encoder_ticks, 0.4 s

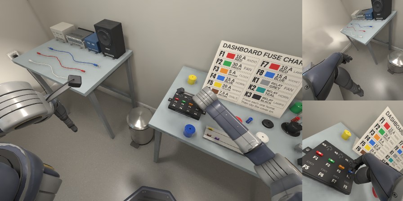R joints 32 47 -73 87 8 -82 63, 578 -161 46, 5 -5 -100, 94 -34 7, 0, tips 15 39 124, 24 54 125, 6 55 126, -10 43 56, -22 41 51. L joints 92 85 -67 144 66 -111 97, 303 337 233, 8 -5 -100, -58 -82 0, 96, tips 15 12 123, 21 -106 124, 4 -106 125, -13 -107 122, -28 -104 102. Torso joints 569. Base. Camera 108 14 625, 62 11 -77, 17 -99 0
2411,2585,1214,3034,2141,1110,2762,0,15,39,124,24,54,125,6,55,126,-10,43,56,-22,41,51,3092,3013,1283,3691,2800,791,3154,96,15,12,123,21,-106,124,4,-106,125,-13,-107,122,-28,-104,102,569,0,0,2048

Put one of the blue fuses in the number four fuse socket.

2411,2586,1217,3036,2145,1107,2760,10,15,34,124,24,60,126,6,59,126,-10,42,57,-22,41,53,3092,3013,1283,3691,2800,791,3154,96,15,12,123,21,-106,124,4,-106,125,-13,-107,122,-28,-104,102,569,0,0,2048
